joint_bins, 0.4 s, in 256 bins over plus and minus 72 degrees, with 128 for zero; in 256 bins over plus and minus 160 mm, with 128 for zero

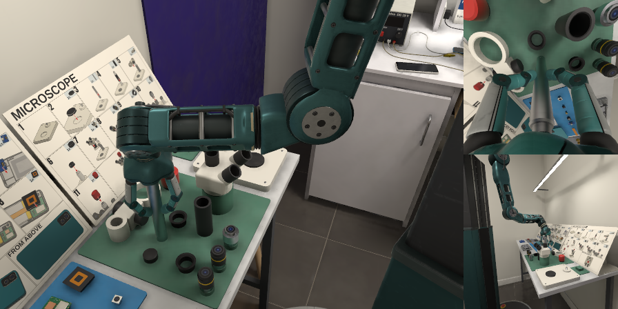R joints -43 2 86 -39 -80 -99, 363 173 99, 0 0 -100, -83 55 0, 18, tips 0 -17 152, 16 9 152, -15 9 152. Torso joints 843. Base. Camera -138 462 677, 55 -55 -63, -72 -69 -1

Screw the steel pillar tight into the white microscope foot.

130 127 139 129 122 120 6 128 128 128 128 128 128 128 128 128 128 128 128 128
